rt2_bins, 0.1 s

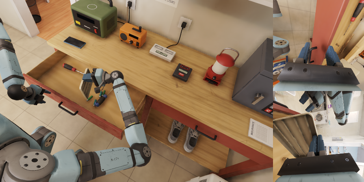R 509 -64 233, -41 89 -19, -7 17 98, 2. L 338 112 123, 50 0 -87, 87 0 50, 50. Camera 115 -524 948, 54 21 -82, 48 -87 9

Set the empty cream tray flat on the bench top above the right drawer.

0 127 129 129 115 122 129 255 128 128 128 128 128 128 120
